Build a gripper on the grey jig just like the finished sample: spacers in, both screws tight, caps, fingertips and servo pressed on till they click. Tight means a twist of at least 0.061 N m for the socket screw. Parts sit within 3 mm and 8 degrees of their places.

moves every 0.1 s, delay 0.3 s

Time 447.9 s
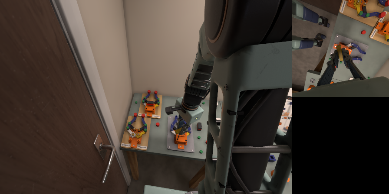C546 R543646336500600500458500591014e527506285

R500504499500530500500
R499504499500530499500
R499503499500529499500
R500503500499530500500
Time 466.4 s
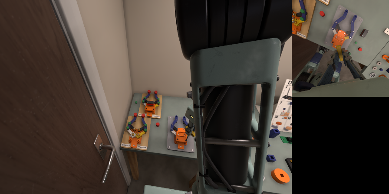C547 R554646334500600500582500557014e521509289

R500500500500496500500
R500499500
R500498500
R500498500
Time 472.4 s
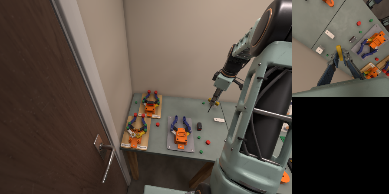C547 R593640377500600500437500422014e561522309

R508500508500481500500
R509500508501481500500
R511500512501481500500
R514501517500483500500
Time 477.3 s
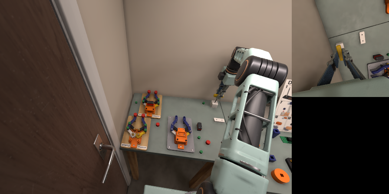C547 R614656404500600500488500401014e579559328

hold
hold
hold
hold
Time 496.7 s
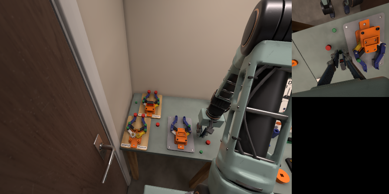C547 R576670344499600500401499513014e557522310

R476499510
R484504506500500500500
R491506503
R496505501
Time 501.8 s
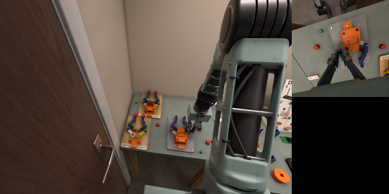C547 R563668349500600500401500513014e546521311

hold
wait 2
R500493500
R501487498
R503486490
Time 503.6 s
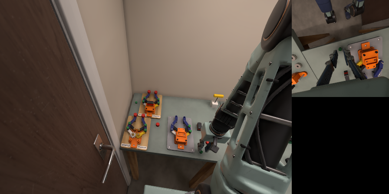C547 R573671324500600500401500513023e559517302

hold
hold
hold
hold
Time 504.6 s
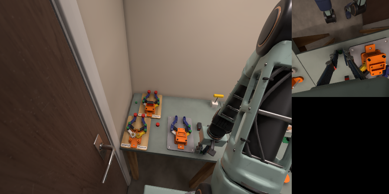C547 R573677324500600500401500513017e563521307

R500500500500500500494
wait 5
R500494500
R500487500
R500479500
R500473500
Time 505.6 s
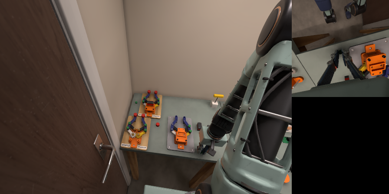C547 R573677324500600500401500513014e563521307

R496470503
R491472507
R483482514
R475494520
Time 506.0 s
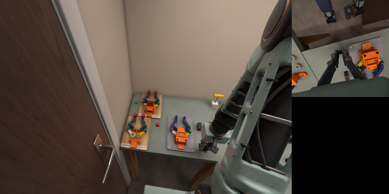C547 R573668324500600500401500513014e558515300

R471501523
R470501524
R471500524
R472500523
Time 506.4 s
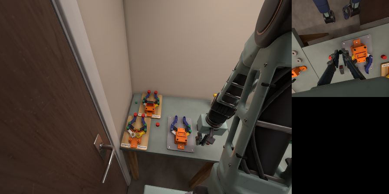C547 R567660329500600500401500513014e549511296

R472500522
R471499523
R472500522
R475501521
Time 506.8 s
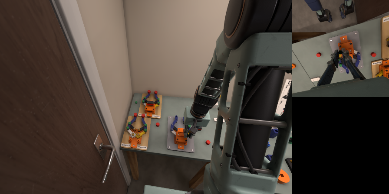C547 R555661338500600500401500513014e540513301

R479506518
R486510512
R493512506
R498511502
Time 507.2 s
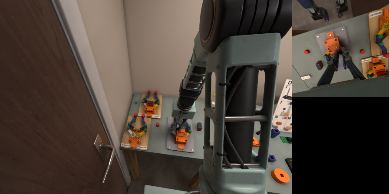C547 R542661349500600500401500513014e533515304

R500507499
R500502499
hold
hold
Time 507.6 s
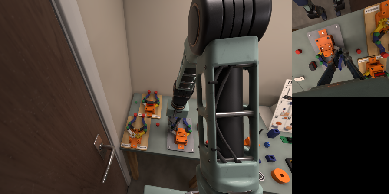C547 R538665352500600500401500513014e531519309

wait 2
R500500501
R500501501
R501502501
R501502501
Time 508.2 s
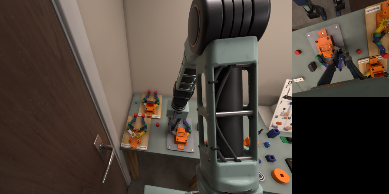C547 R538666352500600500401500513014e531519309

R500502501
R500502500
R500503500
R500503500
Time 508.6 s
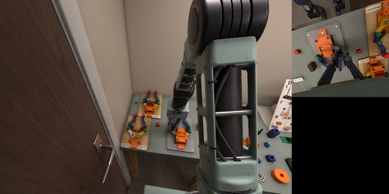C547 R538667352500600500401500513014e531520310

R500502500
R500501500
R500501500
R500501500
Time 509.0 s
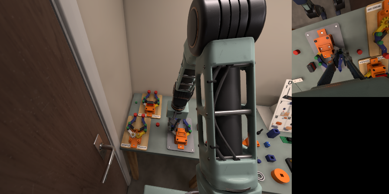C547 R538668352500600500401500513014e531521310

hold
hold
hold
hold
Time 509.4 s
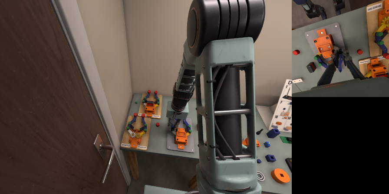C547 R538668352500600500401500513014e532521311

R500501500
R500502500
R500502500
R500502500
R500503500
R500503500
R500504500
R500505500
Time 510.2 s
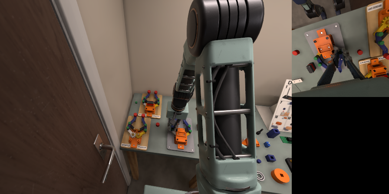C547 R538669352500600500401500513014e532521311

hold
hold
R500504500
R500502500
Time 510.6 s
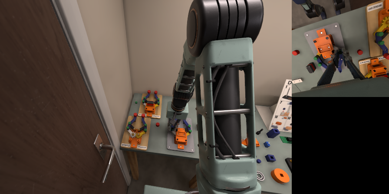C546 R538669353500600500401500513014e532521312

R500501500
R500499500
R500498500
R500497500
hold
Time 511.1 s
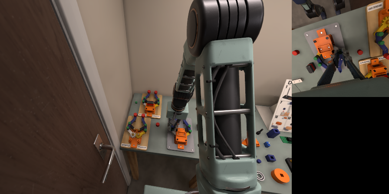C547 R538669352500600500401500513014e532521311

hold
hold
hold
hold
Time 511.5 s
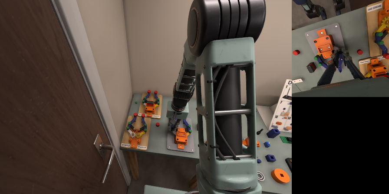C547 R538668352500600500401500513013e532521311

R500501500
R500502500500500500514
R500501500500500500507
hold
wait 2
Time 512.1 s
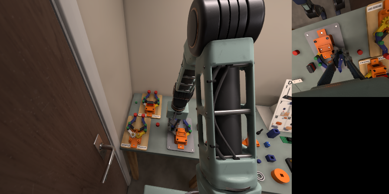C547 R538669352500600500401500513016e532521311

hold
R500493500
R499486501500499500500
R497480503500497500500
R494477507500493500500
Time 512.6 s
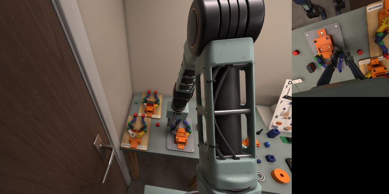C547 R538669352500600500401500513021e532521311

R490482512501488500500
R486490516502484500500
R484495519502483500500
R484495519502483500500
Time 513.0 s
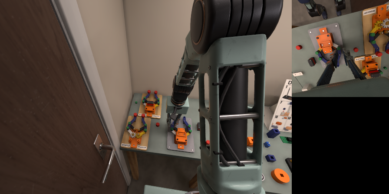C547 R536659355500600501400500505021e531517306

R484495518502482500500
R484495518502481501504
R484496519501482501500
R484496519502483501500
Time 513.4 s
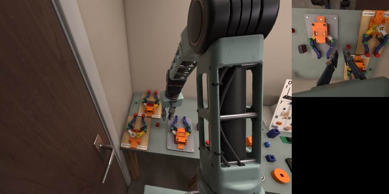C547 R530657361499600503401500483021e530517306

R484496518502483501497e498505506
R485496518502482501500
R485496518502482501500
R485496518502483501500
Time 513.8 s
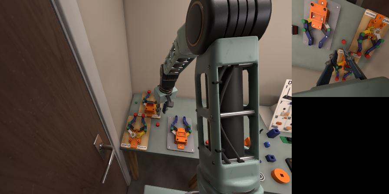C547 R522655370497600505412500453025e531519308

R484496519501482501500
R483496520501482502500
R481497522502483502500
R479498524502483502504
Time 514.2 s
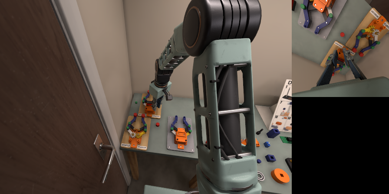C547 R516653377495600506425500434022e531521311

R476500526501482502500
R475501529501483502500
R475502529501484502497
R474503529501483502500
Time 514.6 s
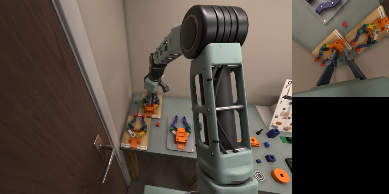C547 R506652388490599505449499414025e532527317

R474504529501483502500
R475506528502484502500
R479516520502488501500
R484528511501494501500
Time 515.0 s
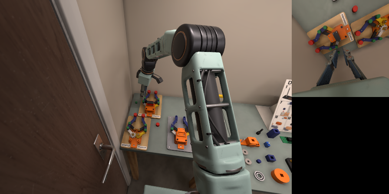C547 R496652399487599503469499405023e530538326

R489535506501498501500
R493536503
R495531501501500500500
R496526500
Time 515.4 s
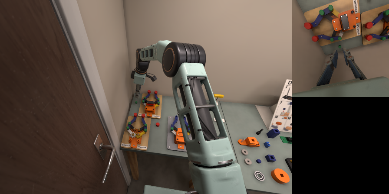C547 R486661408485599501487499401023e526551333

R497520500
R499514501
R500506500
R500502499
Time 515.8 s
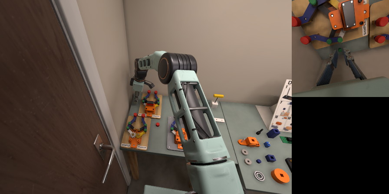C547 R484674408485599501487499401023e524561337

hold
hold
hold
R500500501
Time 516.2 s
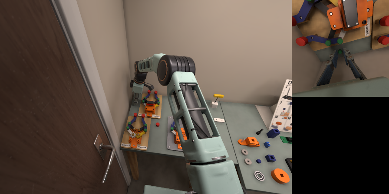C547 R484677409485599502487500401023e523563337

R500500501500500500485
hold
hold
hold
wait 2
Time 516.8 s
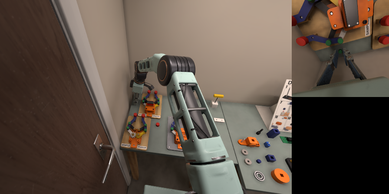C547 R484677409485599502487500401016e523563337

hold
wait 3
R502494500
R503487500
R504478500
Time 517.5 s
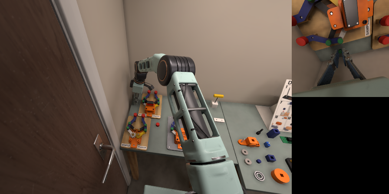C547 R484677409485599502487500401014e523563337

R504472499
R505466499
R506464499
R509466496499503500500
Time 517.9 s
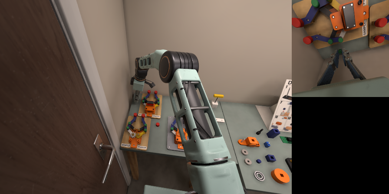C547 R485670409485599502487500401014e525559336

R512473492499508500500
R515483488500513500500
R517494483499516500500
R519499482499517500500
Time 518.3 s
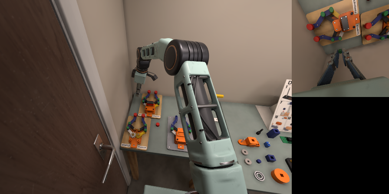C547 R488657408485599502486500401014e527549332

R519499482499517500500
R518499482500517500500
R517499482500517500500
R518499482499517499500
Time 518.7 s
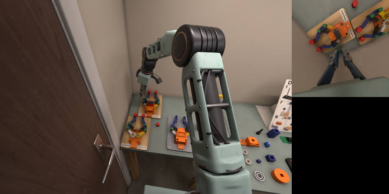C547 R495653401485599506464500407014e530538326

R517499482499517499500
R518499482500518500500
R518499482500518500500
R519501482499517500500
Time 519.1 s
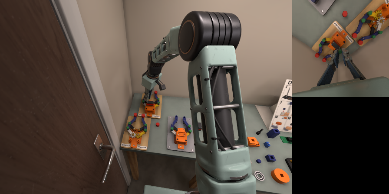C547 R504652393488599509438500421014e532530320

R519503482499517499500
R520504480499517500500
R520505480500517500500
R521506480500517500500
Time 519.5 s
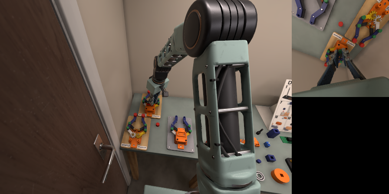C547 R511652386490599512421500438014e532524314

R521506480499517499500
R522505480499517499500
R521506479500517500500
R522506479500518500500
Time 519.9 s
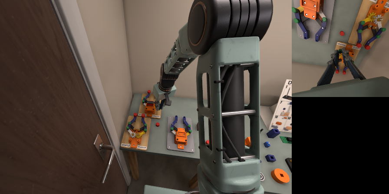C547 R521654376494599515407499464014e532519309

R522506480499518499500
R521506480499517499500
R520507481500516500500
R515511485500512500500
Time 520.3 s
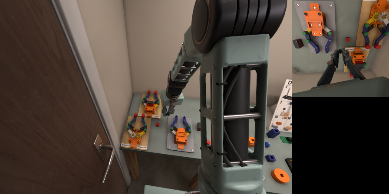C547 R530657368497599515401499486014e532517306

R510517490500508500500
R505517496
R502513499
R500506500
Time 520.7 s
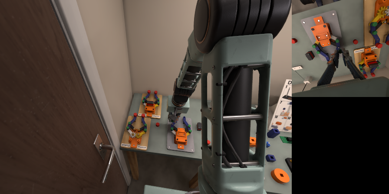C547 R538661360501599515401500511014e532516305

R499502500
hold
hold
hold
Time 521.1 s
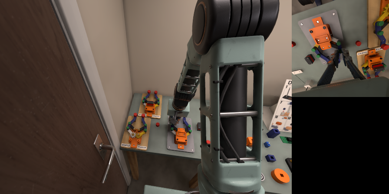C547 R539666360501599515401500512014e533519308

hold
R500500501
R500501501
R500502501
R500502501
R500502501
R500502500
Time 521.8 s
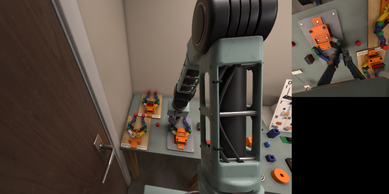C547 R539666360501599515401500512014e533519309

R500503500
R500503500
R500502500
R500501500
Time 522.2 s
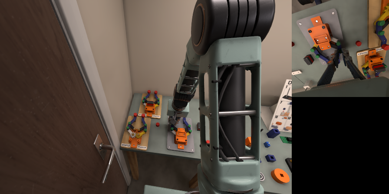C547 R539667360502599515401500512014e533520309

R500501500
hold
hold
hold
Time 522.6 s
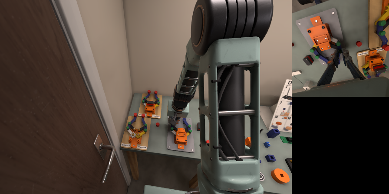C547 R539668360501599515401500512014e533520310

R500501500
hold
R500501500
R500502500
hold
R500503500
R499503500
hold
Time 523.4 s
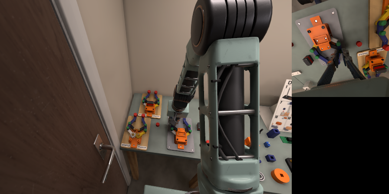C547 R539668360501599515401500512014e533520311

R499504500
R500505500
hold
R500506500
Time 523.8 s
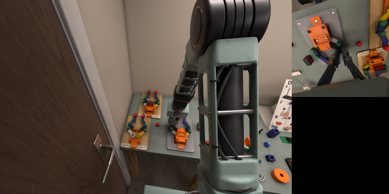C546 R539668360502599516401500512014e533521311

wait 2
R499505500
R499504500
R500502500
R500500500
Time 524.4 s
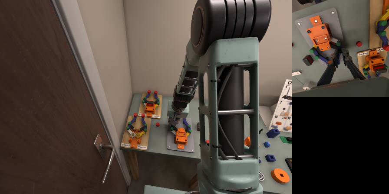C546 R539668361502599516401500512014e533521311

R500499500
hold
R500499500
hold
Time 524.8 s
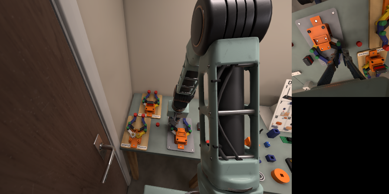C547 R539668360501599515401500512014e533520310

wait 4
R500500500500500500515
R500501500500500500506
hold
hold
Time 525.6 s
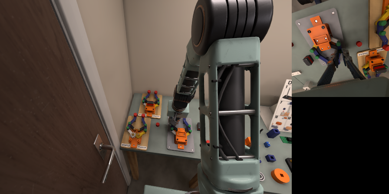C547 R539668360501599515401499512014e534520310

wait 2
R499494499
R498489499500500500506
R492488500498500500500
R484490503496501500500e481499495
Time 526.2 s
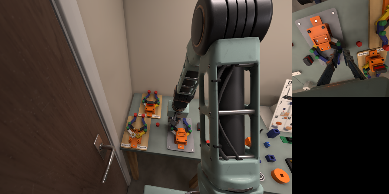C547 R539668360501599515401499512020e534520310

R475496506495500500500
R470501508494500501504
R469504508493500501500
R469505509493500501500
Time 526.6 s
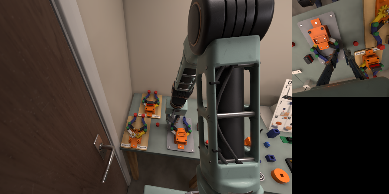C547 R536664360501599513401500513026e529518307

R475513506495500501500
R485521503497500501500
R494523502
R498521501500500501504
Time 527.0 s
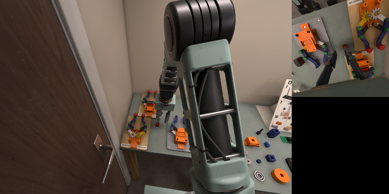C547 R524664363500600504401500513030e521523311

R500516500
R501511500
R500506500500500500497
hold
